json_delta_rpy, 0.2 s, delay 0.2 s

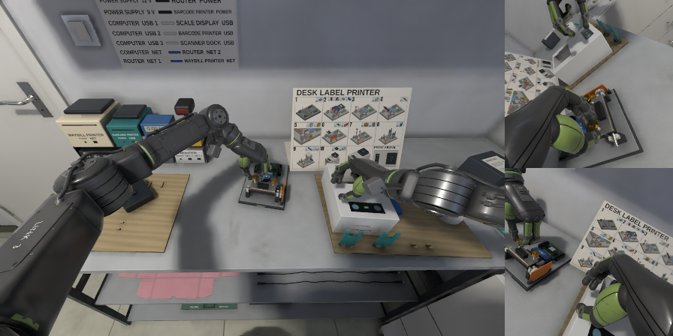R 462 -230 971, 23 26 -94, 96 8 26, 29, tips 15 25 125, 23 69 125, 6 69 125, -10 40 66, -22 39 59. L 562 -8 911, 0 -3 -100, 7 100 -3, 12, tips 17 -33 124, 24 -60 125, 6 -60 125, -10 -41 56, -22 -41 51. Base. Head 0 43. Camera 106 -1 1382, 72 0 -69, 0 -100 0

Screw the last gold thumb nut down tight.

{"right": {"position": {"x": -0.3, "y": 0.3, "z": 0.2}}, "left": {"position": {"x": 0.2, "y": 0.7, "z": -0.2}, "rotation": {"roll": -0.1, "pitch": 0.0, "yaw": -0.3}, "grip": 0.00, "thumb": {"thumb_x": 0.4, "thumb_y": 1.7, "thumb_z": 1.0}, "index": {"index_x": 0.5, "index_y": -1.1, "index_z": 0.2}, "ring": {"ring_x": 0.3, "ring_y": -1.2, "ring_z": -0.3}}}
